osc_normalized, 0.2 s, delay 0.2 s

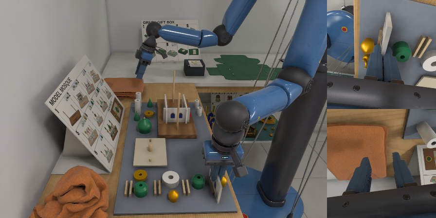R 624 -195 128, 34 6 -94, -17 98 0, 40. L 373 416 65, 0 -14 -99, 100 0 0, 6. Base. Camera 556 904 574, -4 -86 -51, -100 4 2

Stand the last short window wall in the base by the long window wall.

[0.000, 0.000, 0.000, 0.000, 0.000, 0.000, 0.16, 0.001, 0.000, 0.030, 0.000, 0.000, 0.000, 1.00, 0.000, 0.000, 0.000]
